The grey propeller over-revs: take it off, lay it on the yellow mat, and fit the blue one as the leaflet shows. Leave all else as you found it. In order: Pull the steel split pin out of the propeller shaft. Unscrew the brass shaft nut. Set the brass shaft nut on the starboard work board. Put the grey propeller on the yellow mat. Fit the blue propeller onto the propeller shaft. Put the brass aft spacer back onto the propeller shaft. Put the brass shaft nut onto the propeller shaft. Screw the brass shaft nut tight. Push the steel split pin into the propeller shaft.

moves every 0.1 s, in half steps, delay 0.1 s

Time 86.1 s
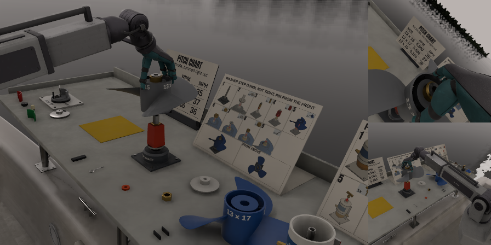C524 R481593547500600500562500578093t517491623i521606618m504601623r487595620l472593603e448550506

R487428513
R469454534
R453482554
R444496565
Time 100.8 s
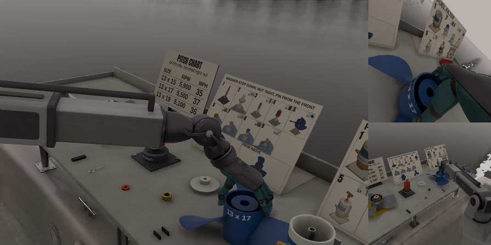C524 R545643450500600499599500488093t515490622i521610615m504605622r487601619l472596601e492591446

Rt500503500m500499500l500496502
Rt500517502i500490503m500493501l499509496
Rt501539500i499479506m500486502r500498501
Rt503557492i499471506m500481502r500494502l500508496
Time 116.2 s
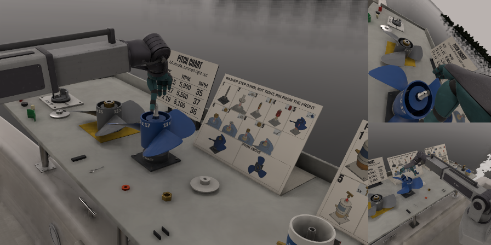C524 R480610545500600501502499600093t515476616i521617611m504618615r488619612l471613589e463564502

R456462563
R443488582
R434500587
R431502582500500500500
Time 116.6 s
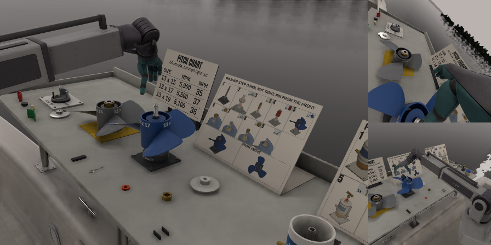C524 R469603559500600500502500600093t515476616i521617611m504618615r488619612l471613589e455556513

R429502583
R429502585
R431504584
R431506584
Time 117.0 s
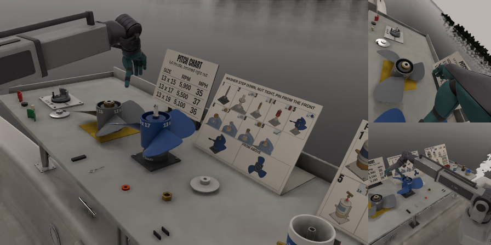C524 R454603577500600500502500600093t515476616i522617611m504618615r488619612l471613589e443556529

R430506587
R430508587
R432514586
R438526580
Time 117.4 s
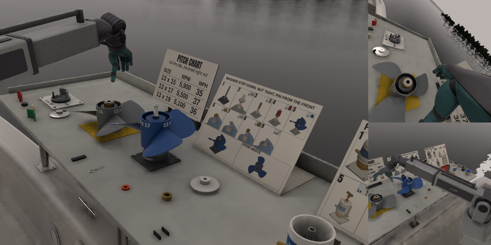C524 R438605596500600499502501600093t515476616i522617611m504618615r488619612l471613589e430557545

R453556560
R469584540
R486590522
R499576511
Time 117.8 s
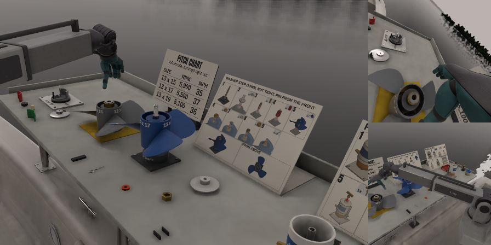C524 R429618608500600500502500600093t515476616i522617611m504618615r488619612l471613589e421567558

R503544503
R504514499
hold
hold
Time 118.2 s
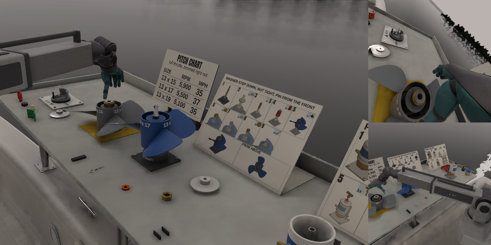C524 R429627609500600500502500600093t515476616i522617611m504618615r488619612l471613589e421576559

R502500499
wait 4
Ri500499500
Rt500503502i501496503m501498502r500494503l500499501
Rt501507504i501492505m502494504r499466507l501483511
Rt501511505i502488507m502489506r501435494l504450513
Rt502510504m502489506r503426470l508429492
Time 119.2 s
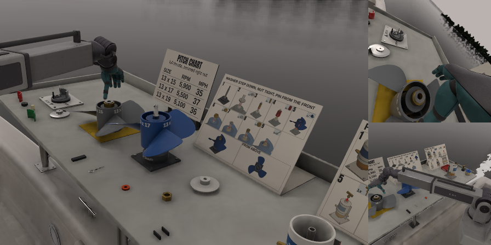C524 R429627609500600500502500600093t515479617i522613614m505616617r487608616l471609593e421576559

Rt503507503r504450466l509441473
Rr502479474l507468470
Rt500501501r501493487l503491486
Rt497500500r501497493
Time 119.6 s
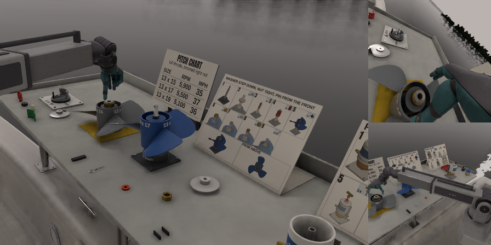C524 R429627609500600500502500600093t518490622i524604619m506606623r491534586l480535578e421576559

R502502499t497505500i500497501m500496500r501498495l501499496
R501506497t498508499i500494502m500492500
R501510497t499510500i500491503m500490500
R501514497t500511500i500492502m500489500
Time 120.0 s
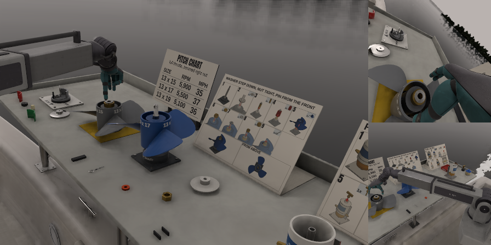C524 R429627609500600500502500600092t515494622i524601620m506601623r492531579l481532572e421577559

R501514497t500511500i500494501m500489500
R501514497t500511500i500494501m500489500
R501514497t500509500i500492501m500495500
R499514498t500506500i500490501m500495500
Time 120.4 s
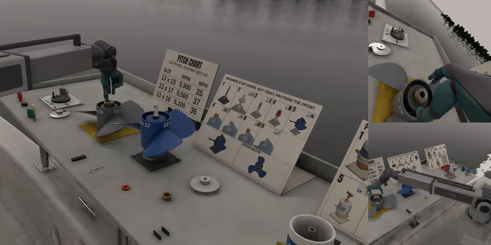C524 R429630608500600500502500600067t515507622i524592622m506588623r492531578l481532571e421579558

R500512500t500499500
R500512500t501517498i499486500m500487498r500499497l501500497
R502514499t500497500i500498500m500498500r499500500l501500500
R502516499t500498500
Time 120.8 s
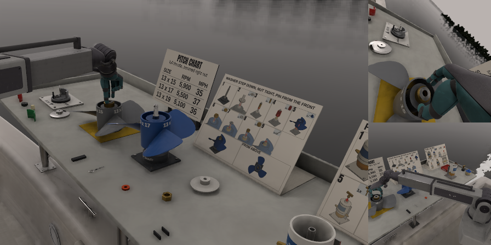C524 R429633608500600500502500600051t515515622i523580623m506581622r492531577l482532570e420582558

R503518501t499494500i501505500
R501520502
R501516502i500501500
R500508500
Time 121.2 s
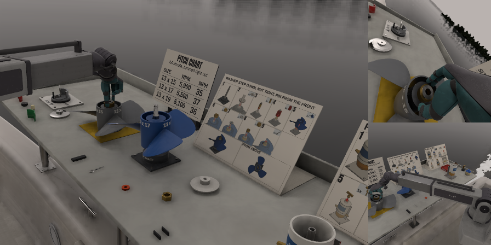C524 R429637609500600500502500600053t515514622i524581623m506581623r491531578l482532570e421585558

hold
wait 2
Rt500502500i500497500m500497500
Rt500504500i500495500m500495500
Ri500495500m500495500
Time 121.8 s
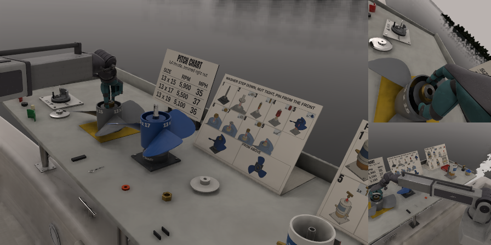C524 R428638609500600500502500600052t515514622i524581623m506581623r491531578l482532570e420586558

Ri500495500m500495500
Rt500498500i500495500m500495500
Ri500495500m500495500
Ri500495500m500495500
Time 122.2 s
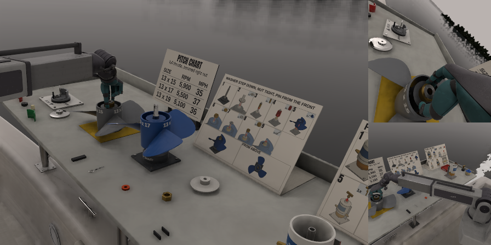C524 R428638609500600500502500600043t515516622i524574623m506574623r491531578l482532570e420586558

Ri500495500m500501500
Rt500499500i500494500m500502500
Ri500494500
Rt500505499i500498499m500496499r500500499
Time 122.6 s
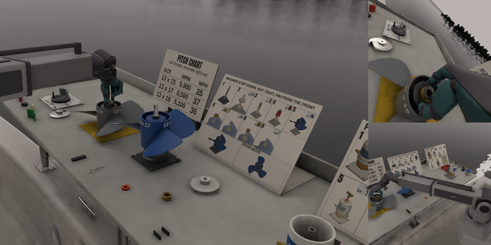C524 R428638609500600500502500600042t515514622i524569623m506573623r491531578l482532570e420586558

Rt501511499i499497499m500493499r501499496l501500497
Rt501516498i499494498m500491498l502499496
Rt501510499i499494499m500495499r500499496
Ri499493499m500495499r500499496l502499496
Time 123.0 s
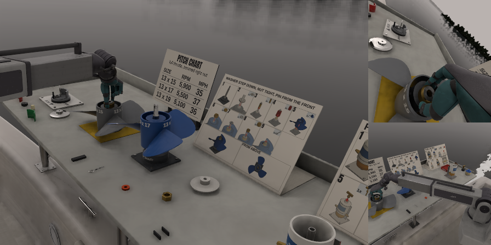C524 R428638608500600500502500600036t515517622i523567623m506568622r492531576l482532568e420586558

Rr500499496l501499496
R503494501t501510498r500499496l501499496
R502480499r500499496l501500496
R502460499r500499496l501500497
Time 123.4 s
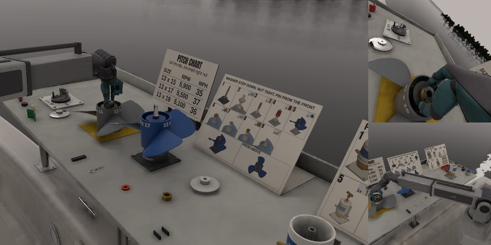C524 R429638609500600500502500600035t515517622i523566623m507568622r492530572l483530563e420586559

R502440499t500510498r500499496l501500497
R500426500t500512498i499493499m499495499r500499496l500500498
R500418500t501514497i499492498m499494498r500500496
R503416495t501515497i499491498m500493498l500501499
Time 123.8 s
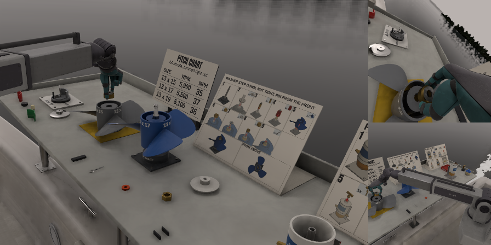C524 R428626609500600500502500600035t515517622i523566623m506568623r492528568l484530559e420576558

R512418485r500500497l500501499
R524424471r500500497
R540440455i499492498
R553458444
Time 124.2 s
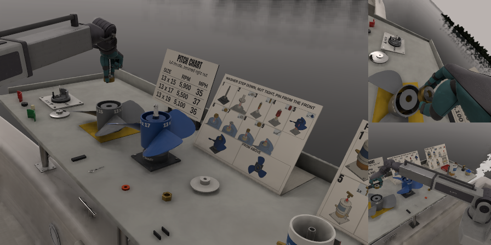C524 R431609605500600500502500600035t515517622i524566623m507568623r492528565l483531557e422561555

R561474437
R560486434
R557496432
R554502434
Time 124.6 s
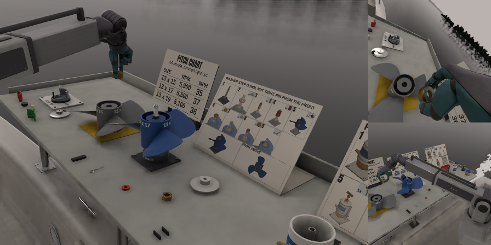C524 R443602592500600501502499600035t515517622i524566623m507568623r492528564l483531557e432555544

R556502435
R559500436
R561498435
R560500434
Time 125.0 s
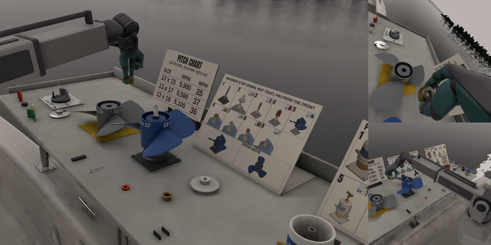C524 R454602578500600501502499600035t515517622i524566623m507568623r492528564l483531557e442556531

R559500430
R560500427
R561502429
R559504432
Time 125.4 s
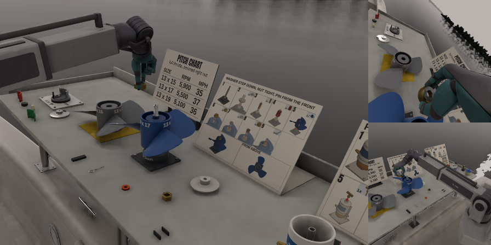C524 R467603563500600501502499600035t515517622i524566623m507568623r492528564l483531557e452556518

R558504434
R551508443
R532522464
R515528487
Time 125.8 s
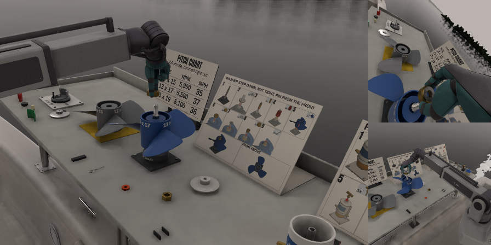C524 R479604549500600501502499600035t515517622i524566623m507568623r492528564l483531557e463557506

R506516498
hold
hold
Rt502515497m499493497
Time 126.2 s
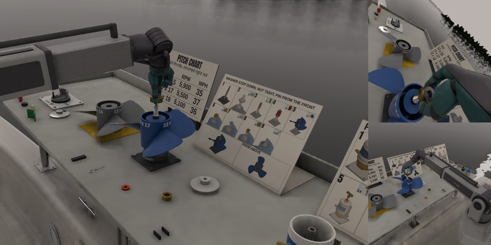C524 R481608547500600500502500600035t515517622i524566623m507568623r492528564l483531557e464560504

hold
hold
hold
hold
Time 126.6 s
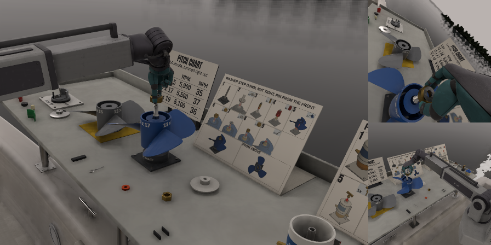C524 R481608547500600500502500600034t515517622i524566623m506567622r492528564l483531557e464560504

hold
R498498501
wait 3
R503508503
R506516504
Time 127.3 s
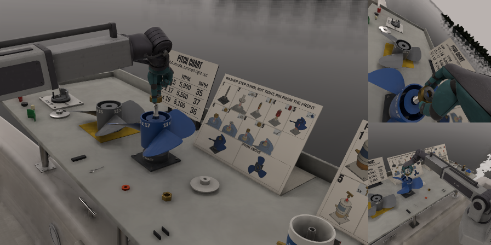C524 R481608547500600500502500600034t515517622i524566623m506567622r492528564l483531557e464560504

R504516505
R501514502
R501514502
R501516502
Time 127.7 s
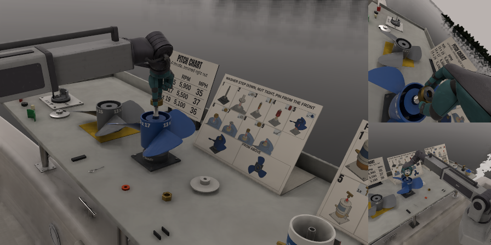C524 R481611548500600500502500600034t515517622i524566623m506567622r492528564l483531557e464563505

R501518502t500515497i499493499
R500518500
R500518500
R498518501
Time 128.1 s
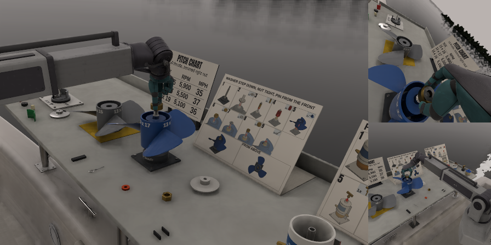C524 R481615548500600500502500600035t515517622i524566623m506567622r492528564l483531557e464566505

R499522503
R501526502
R503526501
R502520499
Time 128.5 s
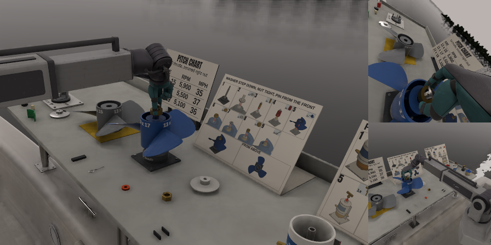C524 R481620548500600500502500600035t515517622i524566623m506567622r492528564l483531557e464571505

hold
R501508504
hold
hold
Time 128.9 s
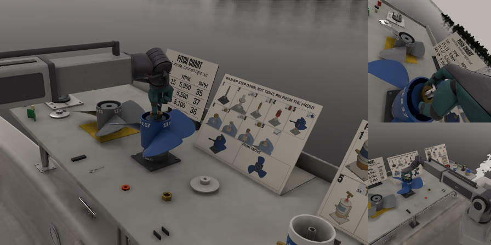C524 R481623547500600500502500600035t515516622i524565623m506567622r492528564l483531557e464573505

R501500502
hold
hold
hold
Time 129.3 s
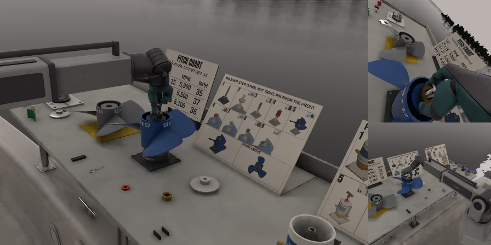C524 R481623547500600500502500600034t515516622i523565623m506567622r492528564l483531557e464573505

R501500502
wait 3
Rt499516497i500495499
Rt500508499i500497499m500497499
Rt501500500i499500500m500501500r500500499
Rt500499500i499501500r500500501
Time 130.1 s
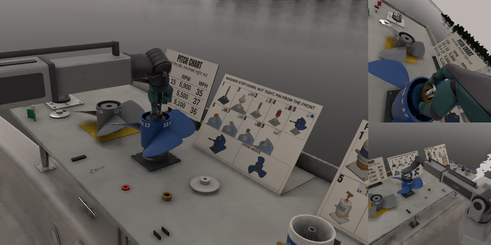C524 R481623547500600500502500600035t515516622i524565623m506567622r492528564l483531557e464573505

Ri500501500m500501500r499500500
Rt500499500i500501500m500501500r500500499
Ri500502500m500502500r500500499
Rt500496499i500506500m500506500r500500501l500500501
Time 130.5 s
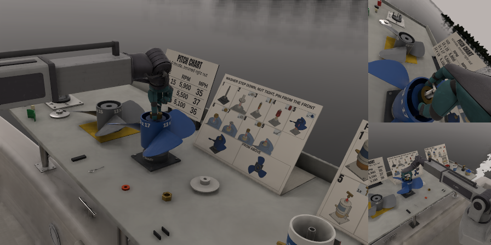C524 R481623548500600500502500600038t515514622i523566623m506568622r492528565l483531557e464573505

Rt500493499i500512500m500511500r500500505l500500506
Rt500495500i500513500m500510501r499502509l500499508
Rt500499500m500507501l500500506
Rt500503501r500501504l500500505
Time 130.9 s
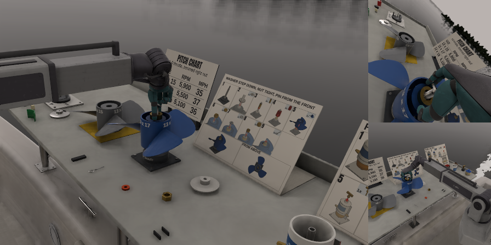C524 R481623548500600500502500600055t515508622i523577623m506578622r492529570l483531562e464573505

Rt500504500r500501503l500500504
Rt500504500r500501503l500500504
Rt500503500r500501503l500501502
Rt500501500m500499500l500502504
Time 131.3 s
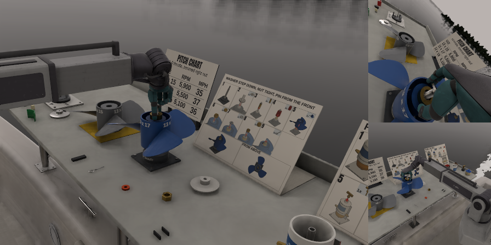C524 R481623548500600500502500600054t515512622i523581623m506581623r492531577l482531568e464573505

Rt500503500i500497500m500496500l500502503
Rt500505500i500496500m500495500
Ri500496500m500495500
Rt500499500i500496500m500495500
Ri500495500m500495500
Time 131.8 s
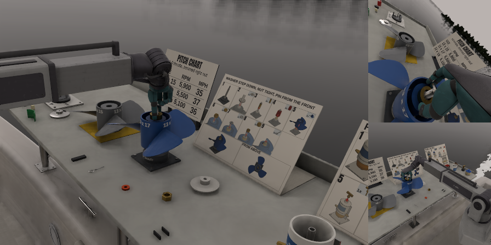C524 R481623547500600500502500600048t515515622i523578623m506576623r492531578l482532570e464573505

Ri500495500m500495500
Ri500494500m500495500
Ri500494500m500495500
Ri500494500m500495500
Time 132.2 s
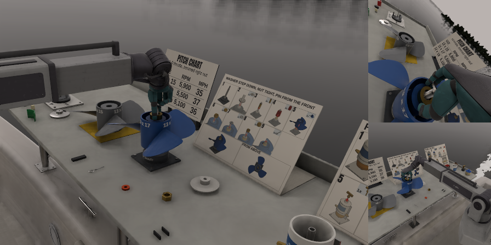C524 R481623548500600500502500600043t515513622i523572623m506570623r492531578l482532570e464573505

Ri500494500m500495500
Ri500494500m500497500
Ri500494499m500500499
Rt500502500i500499500m500498500
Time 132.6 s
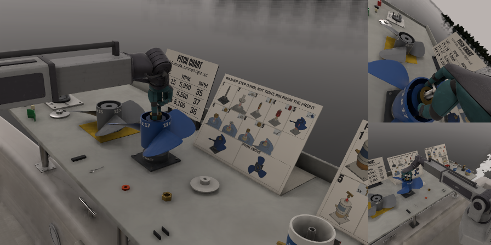C524 R481623548500600500502500600037t515513622i523565623m506566624r492531578l482532570e464573505

Rt500508499i500497499m500495498l500500499
Rt500513498i499494499m500492498r500499496l501499496
Rl502499496
Rt500513497i499492498m500491497r500499496l502500496
R503494501r500499496l502500496
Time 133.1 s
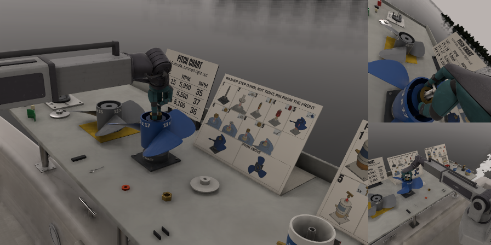C524 R481623548500600500502500600035t515515622i524563623m506565623r492530575l483531566e464573505

R503484503t501513498r500499496l501499496
R503478503r500499496l501499496
R503478501t500515497i499492498r500499496l500499496
R502482499t500517496i498492498m499490496r500499496
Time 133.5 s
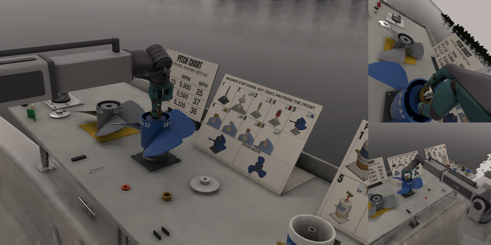C524 R481619548500600500502500600034t516514622i524563623m506564623r492529571l484531561e464571505

R500488500r500499496l500500497
R500492500i498491498r500499496
R500492500r500500496
R500490500
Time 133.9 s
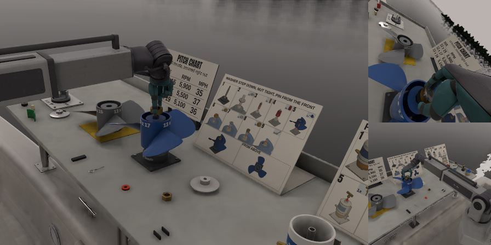C524 R481617548500600500502500600034t516515622i523563623m506565623r492528566l483530558e464568505

R500490500
R500492500
R502492499
R501490502
